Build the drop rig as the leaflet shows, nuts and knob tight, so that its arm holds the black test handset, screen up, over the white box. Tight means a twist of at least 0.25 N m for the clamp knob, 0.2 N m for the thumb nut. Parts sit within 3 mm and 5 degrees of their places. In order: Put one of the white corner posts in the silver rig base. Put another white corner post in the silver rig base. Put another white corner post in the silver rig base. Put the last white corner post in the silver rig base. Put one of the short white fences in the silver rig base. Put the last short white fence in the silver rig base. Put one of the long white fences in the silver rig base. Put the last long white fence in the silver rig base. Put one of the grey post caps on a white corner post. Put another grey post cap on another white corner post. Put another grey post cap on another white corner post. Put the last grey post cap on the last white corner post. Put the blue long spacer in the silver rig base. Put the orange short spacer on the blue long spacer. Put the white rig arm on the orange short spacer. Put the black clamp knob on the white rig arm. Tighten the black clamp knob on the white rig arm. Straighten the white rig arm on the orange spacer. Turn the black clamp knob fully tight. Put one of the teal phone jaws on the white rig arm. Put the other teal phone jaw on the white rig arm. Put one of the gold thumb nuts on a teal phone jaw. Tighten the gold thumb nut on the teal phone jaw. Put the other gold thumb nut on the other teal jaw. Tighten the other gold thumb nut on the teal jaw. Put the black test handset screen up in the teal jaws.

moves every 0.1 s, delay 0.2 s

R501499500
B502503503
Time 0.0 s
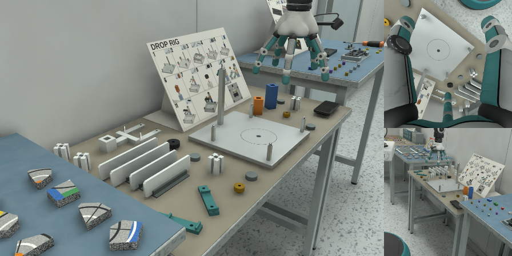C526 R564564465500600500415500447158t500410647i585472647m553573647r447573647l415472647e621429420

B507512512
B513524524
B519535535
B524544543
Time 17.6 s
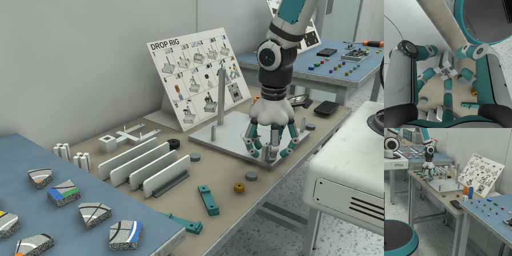C526 R550610440503600503439504421060t500457646i534488646m521529646r479529646l466489647e575456403

hold
Rt500501500
hold
hold
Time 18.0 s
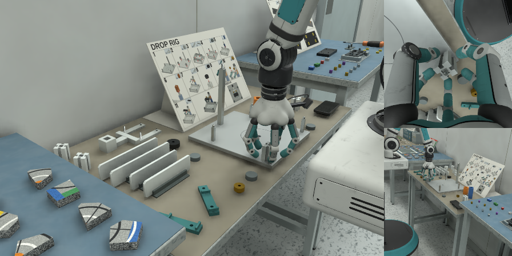C526 R550610440503600503439504421056t500464646i535488646m521529646r479529646l466489647e575456403

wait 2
R500495500t500498500i502500500m502502500r499502500l498499500
R500489500
R501480499
R502473499
R503470501
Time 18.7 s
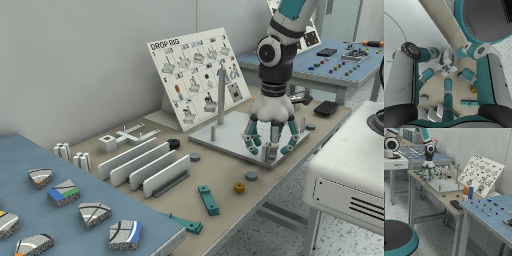C526 R549607440503600503439504421059t500462647i536488646m522530646r478531646l465488647e577455401

R503471505
R506477515
R511485525499499500500
R516494537
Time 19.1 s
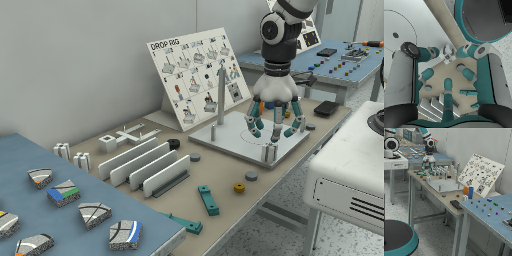C526 R550595442503600504439504421060t500462647i536488646m523531646r478531646l464488647e585452390

R519499545500499500500
R521501547500498500500
R522501545500498500500
R523500545500498500500
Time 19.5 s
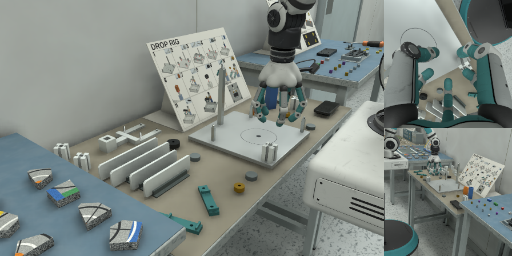C526 R557592458502600502441503419060t500462647i536488646m523531646r478531646l464488647e586453395

R523500546
R522499547500499500500
R520498546500498500500
R520498546
